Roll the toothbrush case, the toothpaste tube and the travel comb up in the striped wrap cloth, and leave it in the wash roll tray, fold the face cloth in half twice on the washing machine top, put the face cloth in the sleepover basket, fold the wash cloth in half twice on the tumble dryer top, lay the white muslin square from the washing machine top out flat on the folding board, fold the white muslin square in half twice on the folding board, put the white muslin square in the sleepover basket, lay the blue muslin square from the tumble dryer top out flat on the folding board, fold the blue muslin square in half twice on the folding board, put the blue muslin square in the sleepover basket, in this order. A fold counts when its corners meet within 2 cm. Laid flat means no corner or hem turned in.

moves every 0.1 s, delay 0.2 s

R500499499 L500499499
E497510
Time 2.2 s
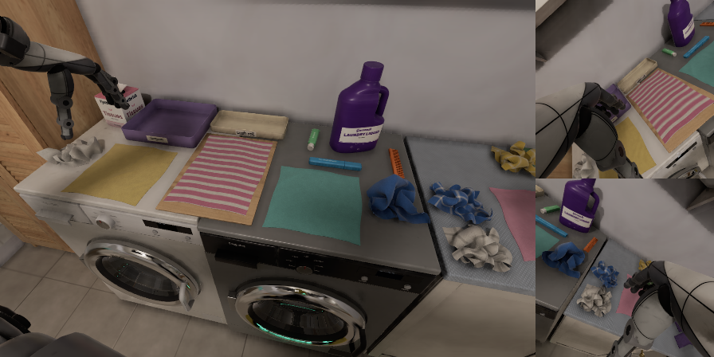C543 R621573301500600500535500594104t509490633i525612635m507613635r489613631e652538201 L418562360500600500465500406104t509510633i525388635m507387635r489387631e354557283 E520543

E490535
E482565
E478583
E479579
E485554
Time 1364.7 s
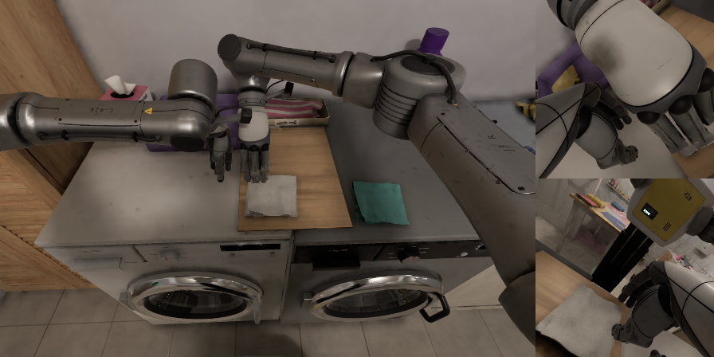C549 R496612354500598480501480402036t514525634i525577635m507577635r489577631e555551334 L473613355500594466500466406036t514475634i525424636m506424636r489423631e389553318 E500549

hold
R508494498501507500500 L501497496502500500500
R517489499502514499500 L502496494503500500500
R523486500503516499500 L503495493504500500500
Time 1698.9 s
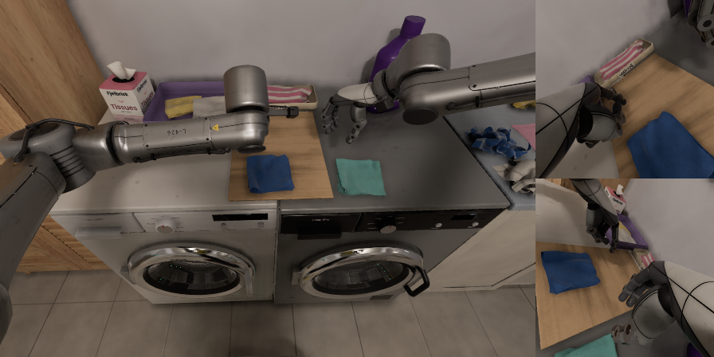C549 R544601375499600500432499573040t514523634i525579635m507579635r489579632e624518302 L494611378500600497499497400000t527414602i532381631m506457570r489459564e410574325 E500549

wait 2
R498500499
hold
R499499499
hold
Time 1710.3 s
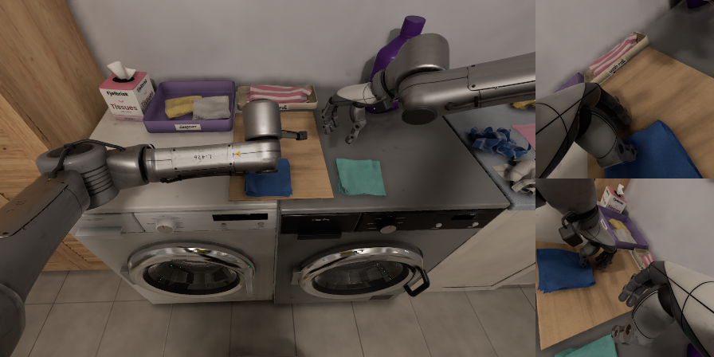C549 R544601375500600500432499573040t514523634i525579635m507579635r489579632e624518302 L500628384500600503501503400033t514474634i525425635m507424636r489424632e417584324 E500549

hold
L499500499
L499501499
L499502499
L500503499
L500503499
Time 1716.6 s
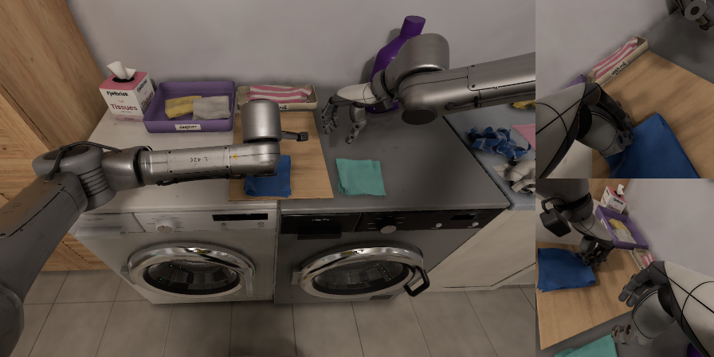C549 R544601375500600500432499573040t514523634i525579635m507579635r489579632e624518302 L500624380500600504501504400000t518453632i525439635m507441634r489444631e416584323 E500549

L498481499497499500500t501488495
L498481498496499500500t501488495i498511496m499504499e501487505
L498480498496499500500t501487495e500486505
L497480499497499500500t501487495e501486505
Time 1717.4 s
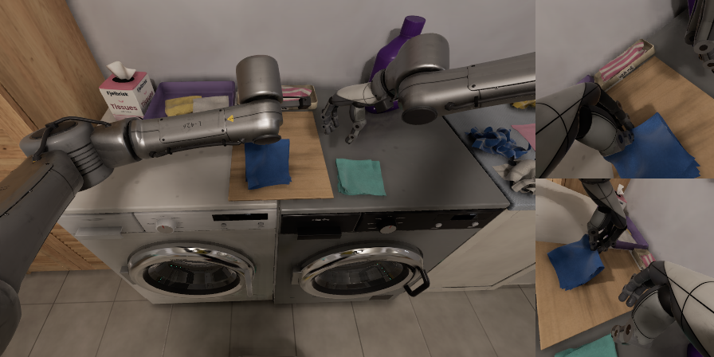C549 R544601375500600500432499573040t514523634i525579635m507579635r489579632e624518302 L499608379501600495504495400000t518453633i525439635m506442634r489444631e417574327 E500549

L496481499498498500500t501486494
L496481499498498500500t501486494
L496481499498499500500t501486494
L497485499498499500500t501486494
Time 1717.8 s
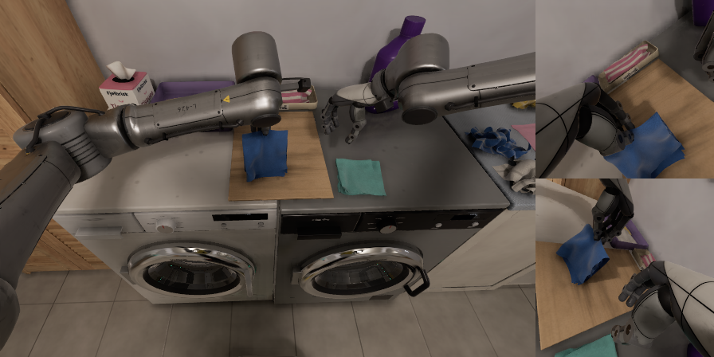C549 R544601375500600500432499573040t514523634i525579635m507579635r489579632e624518302 L497601379501600492507492401000t518453633i525439635m506442634r489445631e417570328 E500549

Lt501486494
Lt501486494
Lt501486494
Lt501486494
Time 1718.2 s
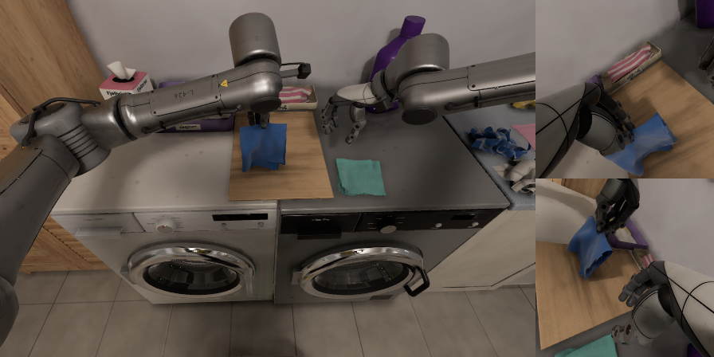C549 R544601375500600500432499573040t514523634i525579635m507579635r489579632e624518302 L497596379501599490508489401000t518453633i525439635m506442634r489446631e417567329 E500549

Lt501486494
Lt501486494
Lt501486494
Lt501486494
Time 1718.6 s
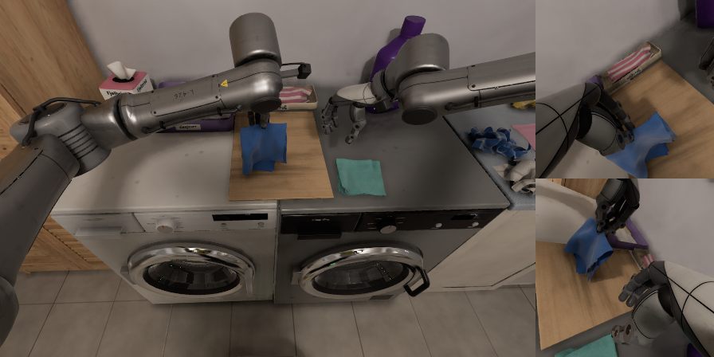C549 R544601375500600500432499573040t514523634i525579635m507579635r489579632e624518302 L497596379501599490508490401000t518453633i525439635m506442634r489446631e417567329 E500549

Lt501486494
Lt501486494
Lt501486494
Lt501486494
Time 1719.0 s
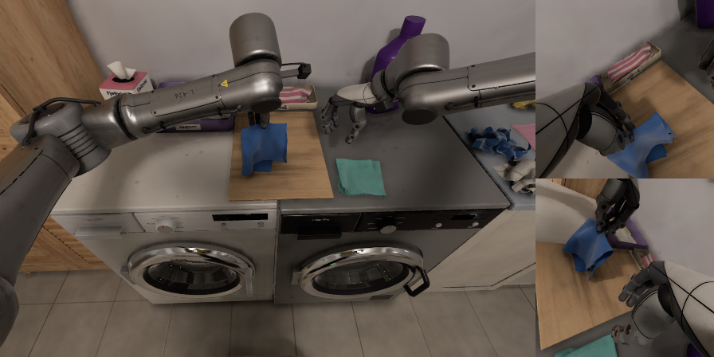C549 R544601375500600500432499573040t514523634i525579635m507579635r489579632e624518302 L497596379501599490508490401000t518453633i525439635m506442634r489446631e417567329 E500549

Lt501486494
Lt501486494
Lt501486494
Lt501486494
L499498499501501501500t501486494
L498496499503502505500t501486494
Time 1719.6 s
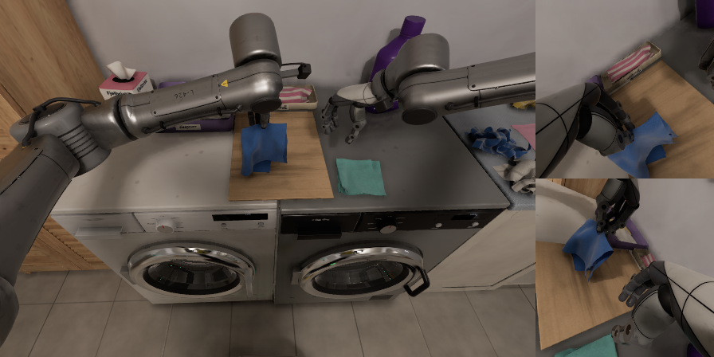C549 R544601375500600500432499573040t514523634i525579635m507579635r489579632e624518302 L497596379501599490508490401000t518453633i525439635m506442634r489446631e417567329 E500549

L497495499504503508500t501486494
L496496499504503509500t501486494
L496496499504503509500t501486494
L497495499504503509500t501486494
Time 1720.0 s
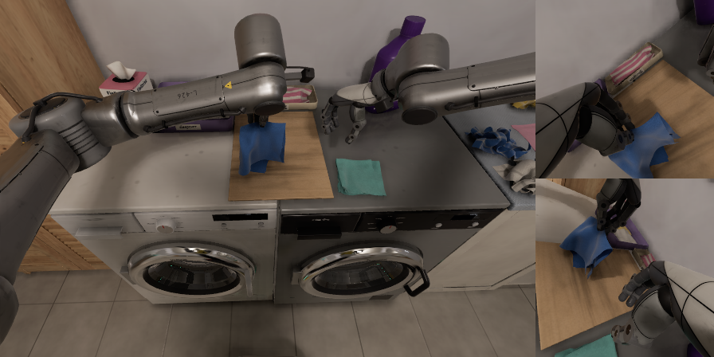C549 R544601375500600500432499573040t514523634i525579635m507579635r489579632e624518302 L496595380493600494505494400000t518453633i525439635m506442634r489446631e418565329 E500549

L497495499504503509500t501486494
L497496499504503509500t501486494e503485503
L497496499504503509500t501486494e503476504
L496496499504503509500t501486494e502478503
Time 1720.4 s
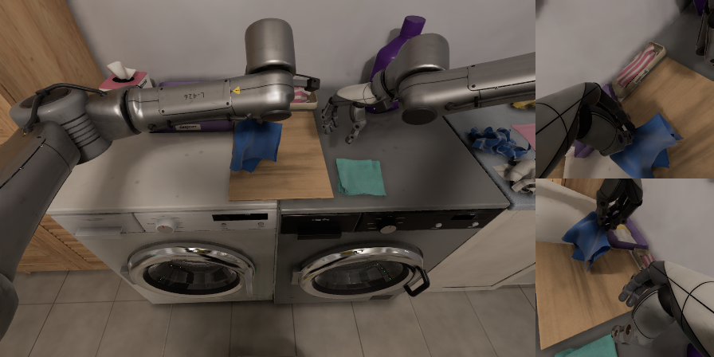C549 R544601375500600500432499573040t514523634i525579635m507579635r489579632e624518302 L494594380480598500501501400000t518453633i525439635m506442634r489446631e420562331 E500549

L496496499504504509500t501486494e503486502
L497496499504504509500t501486494
L497497499504503509500t501486494
L497498499503503509500t501486494
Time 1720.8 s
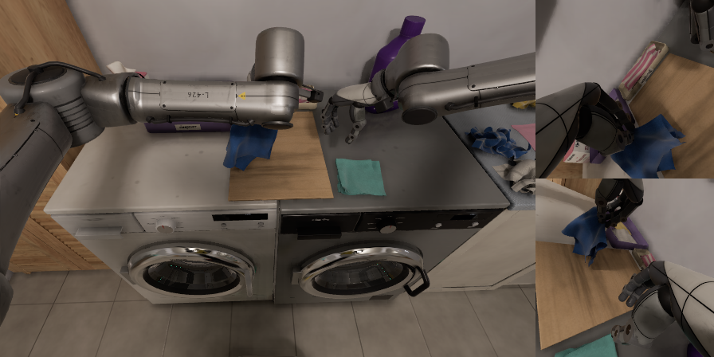C549 R544601375500600500432499573040t514523634i525579635m507579635r489579632e624518302 L493592381467594508495506400000t518453633i525439635m506442634r489446631e421554332 E500549

L497498499503504508500t501486494e503490501
L497497499504504508500t501486494e504481502
L497497499504504509500t501486494e505479502
L497497499503504509500t501486494
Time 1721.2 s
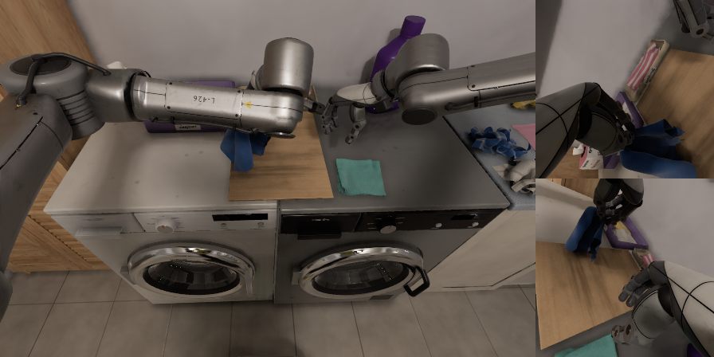C549 R544601375500600500432500573040t514523634i525579635m507579635r489579632e624518302 L491591381456588514489511401000t518453633i525439635m506442634r489446631e423550332 E500549

L497497498503504509500t501486494
L496498498504503509500t501486494
L497498499504503509500t501486494
L497498499503504508500t501486494
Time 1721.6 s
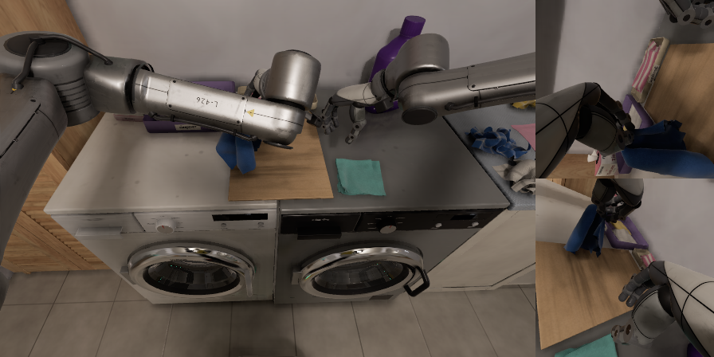C549 R544601375500600500432499573040t514523634i525579635m507579635r489579632e624518302 L490590381445581522482514403000t518453633i525439635m506442634r489446631e425544333 E500549

L497498499503504509500t501486494
L496498499504504509500t501486494
L498498499503503507500t501486494
Lt501486494
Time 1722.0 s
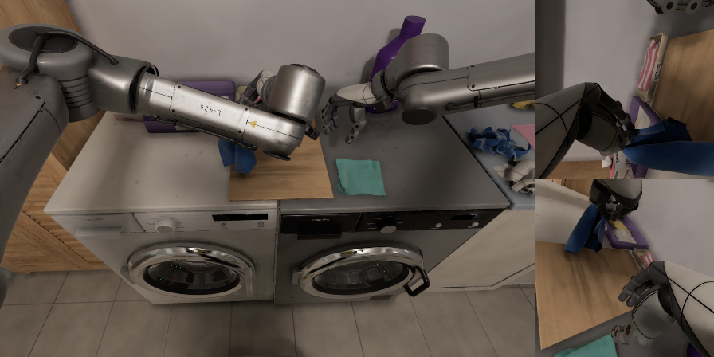C549 R544601375500600500432499573040t514523634i525579635m507579635r489579632e624518302 L489589382436571529475516405000t518453632i525439635m506442634r489446631e427542333 E500549

Lt501486494
Lt501486494
Lt501486494
Lt501486494
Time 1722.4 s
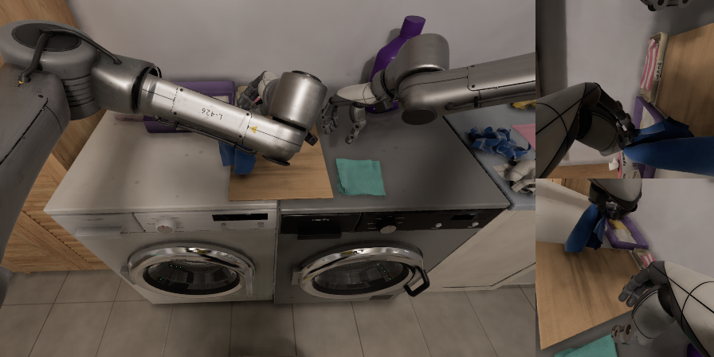C549 R544601375500600500432499573040t514523634i525579635m507579635r489579632e624518302 L488589382434568532472517405000t518453632i525439635m506442634r489446631e428541333 E500549

Lt501486494
L498499498501500500500t501486494
Lt501486494
L499499499t501486494
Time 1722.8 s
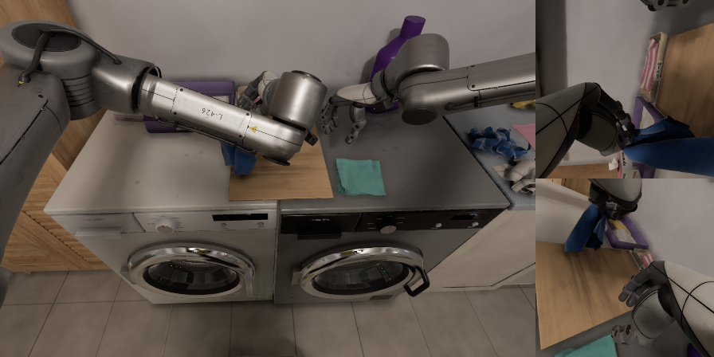C549 R544601375500600500432499573040t514523634i525579635m507579635r489579632e624518302 L488589382434568532472517405000t518453632i525439635m506442634r489446631e428541333 E500549

Lt501486494
Lt501486494
Lt501486494
Lt501486494
Lt501486494
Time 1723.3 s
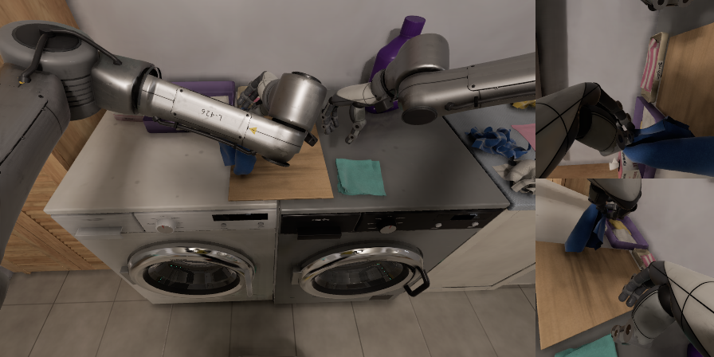C549 R544601375500600500432499573040t514523634i525579635m507579635r489579632e624518302 L488589382434568532472517406000t518453632i525439635m506442634r489446631e428541333 E500549

Lt501486494
Lt501486494
Lt501486494
Lt501486494
L500499498500499497500t501486494
L501498498499498492500t501486494
L502498498499498489500t501486494
L502497499500498489500t501486494e493503499
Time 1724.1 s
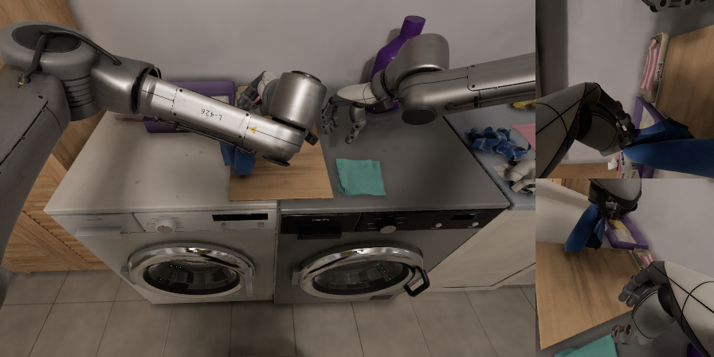C549 R544601375500600500432499573040t514523634i525579635m507579635r489579632e624518302 L489589381436570531474518405000t518453632i525439635m506442634r489446631e427542333 E500549

L502498498500498490500t501486494
L502498498500498489500t501486494
L502498498500498489500t501486494
L502498499500498489500t501486494
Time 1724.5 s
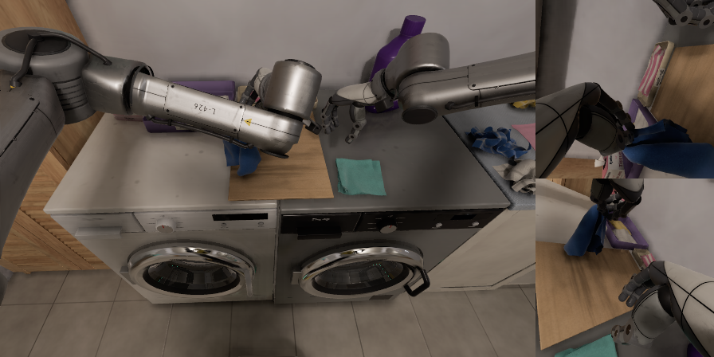C549 R544601375500600500432499573040t514523634i525579635m507579635r489579632e624518302 L491588381446579529479521404000t518453632i525439635m506442634r489446631e424543333 E500549

L502498499499498489500t501486494
L502498498499497489500t501486494
L502498498500497489500t501486494
L501499498500498489500t501486494
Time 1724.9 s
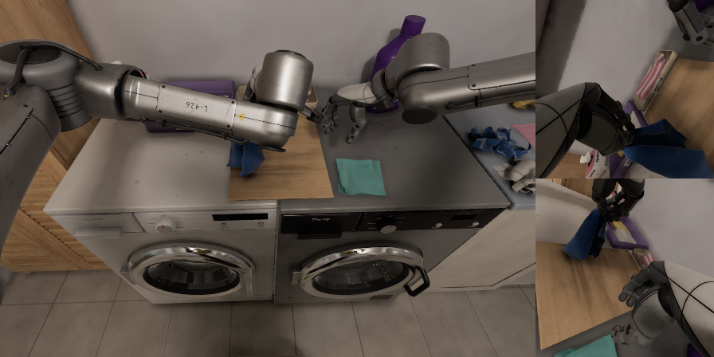C549 R544601375500600500432499573040t514523634i525579635m507579635r489579632e624518302 L492588381459587526486523404000t518453632i525439635m506442634r489446631e421546332 E500549

L502499498499499489500t501486494e492506498
L503499498499499489500t501486494
L503500498499499489500t501486494
L503500498499499489500t501486494
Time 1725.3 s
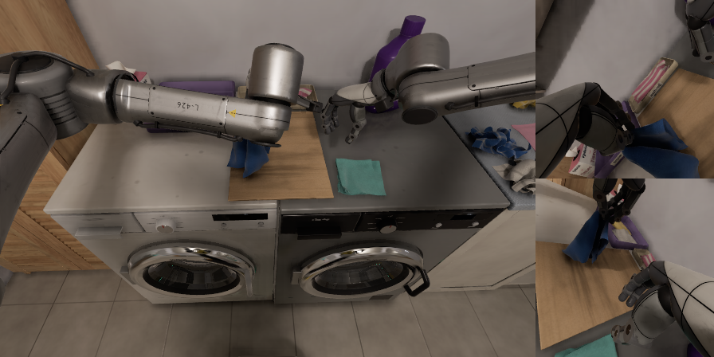C549 R544601375500600500432499573040t514523634i525579635m507579635r489579632e624518302 L494589380473593524493523403000t518453632i525439635m506442634r489446631e418549331 E500549

L503500498498500490500t501486494
L503500498498500489500t501486494
L503500497498500489500t501486494
L504501497499500489500t501486494
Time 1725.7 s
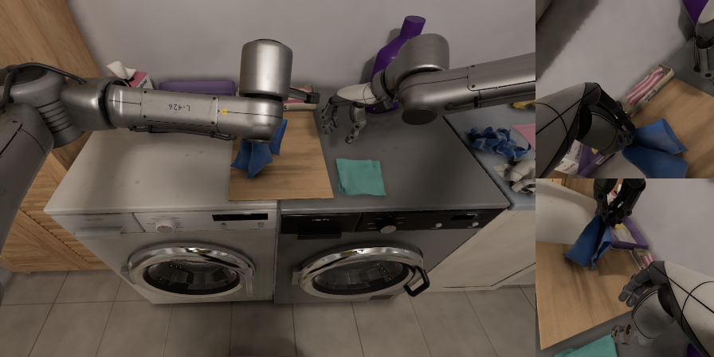C549 R544601375500600500432499573040t514523634i525579635m507579635r489579632e624518302 L497589380487597522497522402000t518453632i525439635m506442634r489446631e414553330 E500549

L502500498499500492500t501486494
Lt501486494
Lt501486494
Lt501486494
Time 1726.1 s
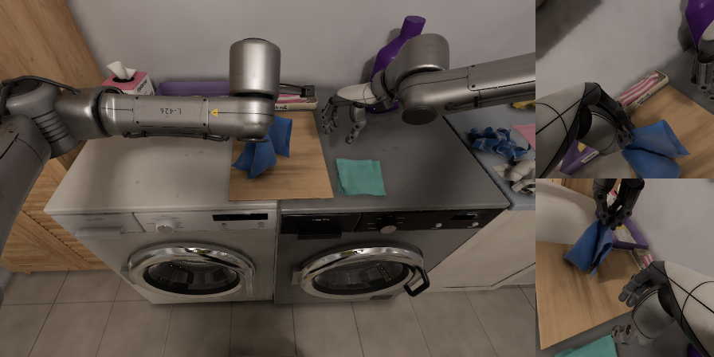C549 R544601375500600500432499573040t514523634i525579635m507579635r489579632e624518302 L499590379500598520500520402000t518453632i525439635m506442634r489446631e411557329 E500549

Lt501486494
Lt501486494
Lt501486494
Lt501486494
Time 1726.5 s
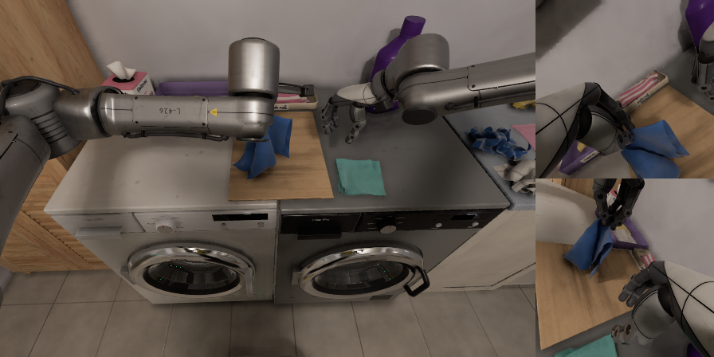C549 R544601375500600500432499573040t514523634i525579635m507579635r489579632e624518302 L499590379500598520500520402000t518453632i525439635m506442634r489446631e411557329 E500549

Lt501486494
Lt501486494
Lt501486494
R501500498502500502500 L500493500498500500500t501486494e503492502
R503502497505499505500t500499500m500501500r500501500 L500485503495500500500t501486494
R505503497507498507500 L500480504494500500500t501486494
R505504498507497507500t500499500i500501500 L501480504493500500500t501486494
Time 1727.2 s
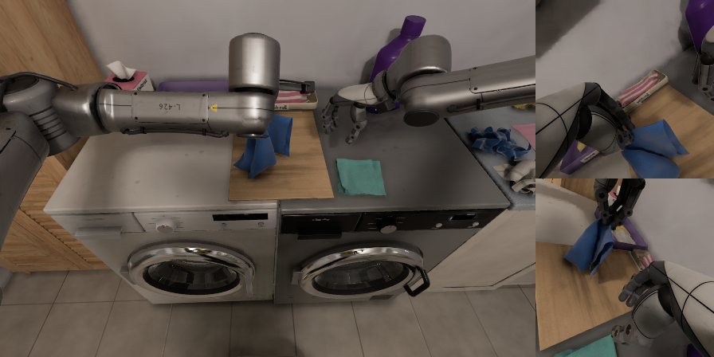C549 R545601375498600502432497573040t514523634i525579635m507579635r489579632e625518301 L499588380500598518500518402000t518453632i525439635m506442634r489446631e412556329 E500549

R504504498507498508500 L501480505493500500500t501486494
R504504498507498508500t500499500r500501500 L499481505493500500500t501486494
R504504498507498508500 L499480504494500500500t501486494
R505504498507498507500t500499500i500501500m500501500 L500481504494500500500t501486494
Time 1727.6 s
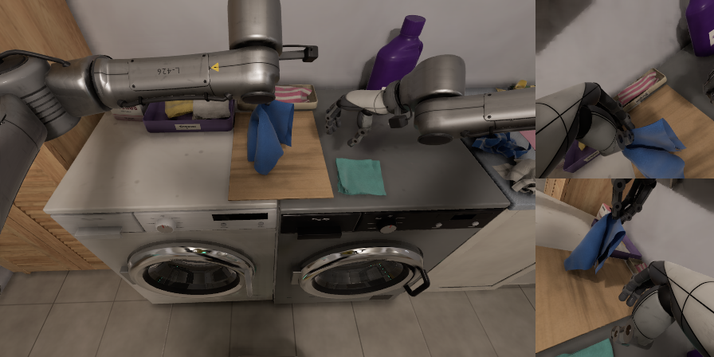C549 R546603375487598512431482570042t514522634i525580635m507580635r489580632e631526296 L499580382500600507500507400000t518453632i525439635m506442634r489446631e413549330 E500549

R504504497507498507500 L500481504494500500500t501486494
R504504498508498508500t500499500r500501500 L499480505494500500500t501486494
R504505498508498508500 L499480504493500500500t501486494
R505505498507498508500 L500481504493500500500t501486494e511484502
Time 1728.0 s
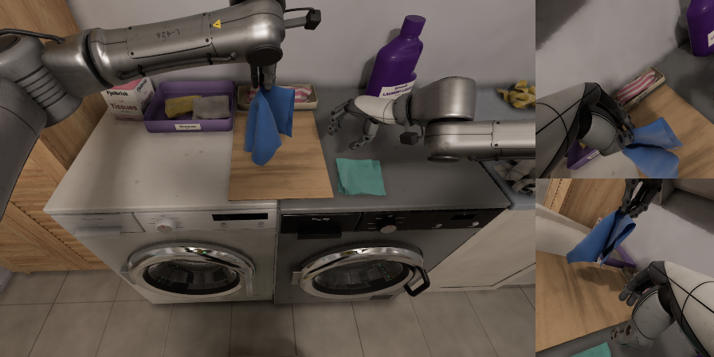C549 R548604375477595522431468565044t514521634i525581635m507581635r489581632e637537291 L499572384500600498500498400000t518453632i525439635m506442634r489446631e416544331 E500549

R503503498505498505500 L499486502t501486494e507487501
R500501499502499502500 L498494500499500500500t501486494
Lt501486494
Lt501486494
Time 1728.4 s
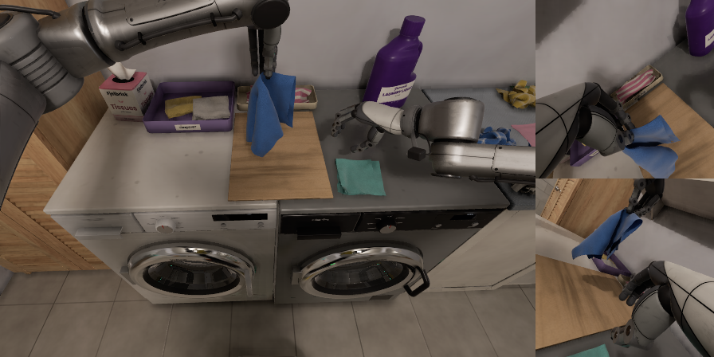C549 R549606375468590529433457560044t514521634i525581635m507581635r489582632e641549285 L500566385500600490500490400000t518453632i525439635m506442634r489446631e419538332 E500549

L499499499t501486494
Lt501486494
Lt501486494
Lt501486494
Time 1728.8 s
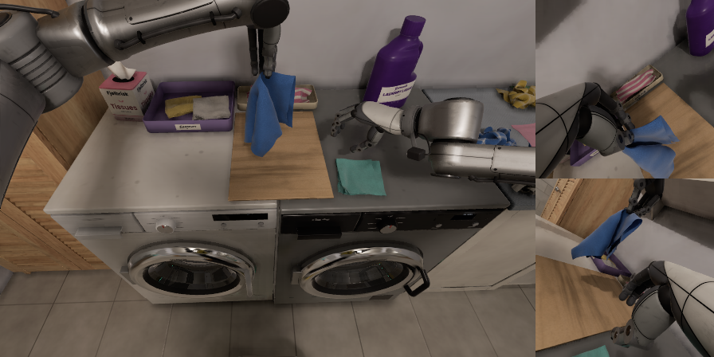C549 R549606375468590529433457560044t514521634i525581635m507581635r489582632e642550285 L500566385500599490500490401000t518453632i525439635m506442634r489446631e419538331 E500549

L499499499t501486494
Lt501486494
Lt501486494
Lt501486494
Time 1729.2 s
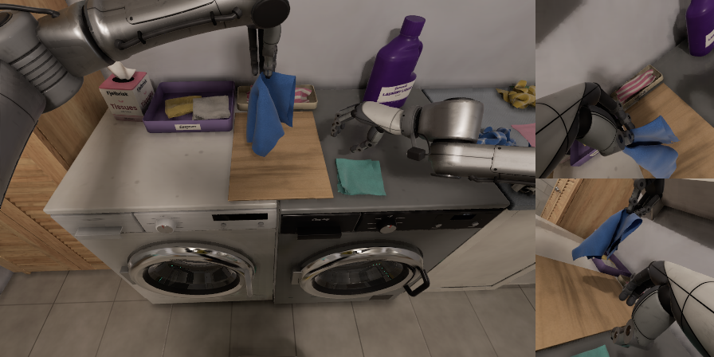C549 R549606375468590529433457560044t514521634i525581635m507581635r489582632e642550285 L500566385500599490500490401000t518453632i525439635m506442634r489446631e419538331 E500549

Lt501486494
Lt501486494
Lt501486494
Lt501486494
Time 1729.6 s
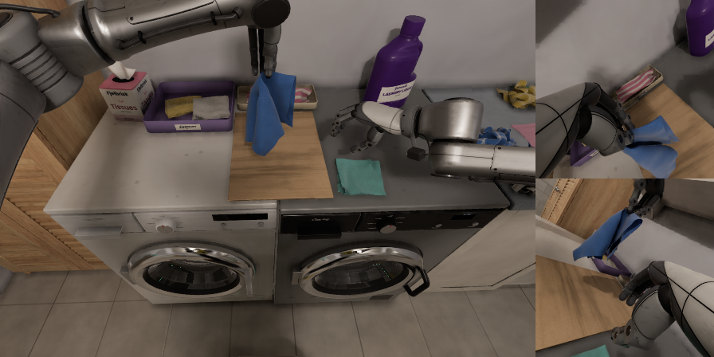C549 R549606375468590529433457560044t514521634i525581635m507581635r489582632e642550285 L500566385500600490500490400000t518453632i525439635m506442634r489446631e419538331 E500549

Lt501486494
Lt501486494
Lt501486494
Lt501486494
Lt501486494
Lt501486494
Lt501486494
Lt501486494
Lt501486494
